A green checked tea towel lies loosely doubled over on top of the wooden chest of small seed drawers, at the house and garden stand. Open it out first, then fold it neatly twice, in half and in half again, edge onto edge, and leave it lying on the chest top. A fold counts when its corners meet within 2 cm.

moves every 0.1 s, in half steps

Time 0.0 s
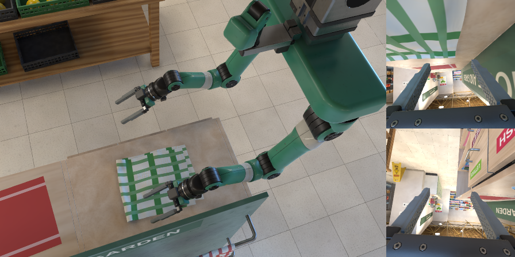C563 R455824430420554472533500406080e560805467 L488824336420554472533500406080e593804373

hold
R500494500 L500494500
R500482500e500482500 L500482500e500482500
R500462500e500464500 L500462500e500464500
R500446500e500448500 L500446500e500448500
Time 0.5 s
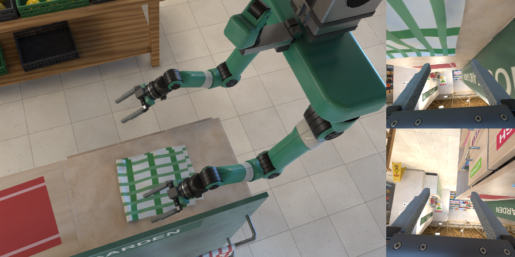C563 R455821430420554472533500406080e560802467 L488821336420554472533500406080e593802373

R500436500e498444499 L500436500e500444500
R500436500e500442500 L500436500e500442500
R500440500e500442500 L500440500e500442500
R500454500e502444501 L500454500e502444501
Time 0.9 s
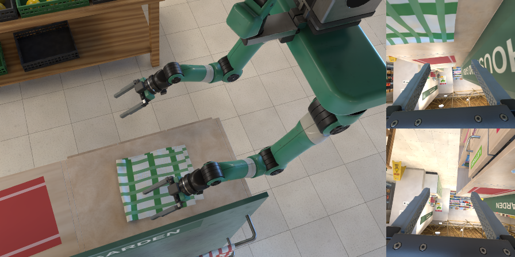C563 R455811430420554472533500406080e560793467 L488811336420554472533500406080e593793372

R500472500e502462501 L500472500e502462501
hold
hold
hold
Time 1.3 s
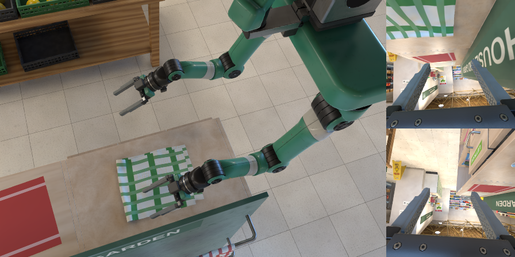C563 R455807430420554472533500406080e560788467 L488807336420554472533500406080e593788373

R500500497504498505500 L500500503494502501500
R500500497507496510500 L500500507488504503500
R500500493517494521500 L499500514475508506500
R501500488522490530500 L500500523463512509500
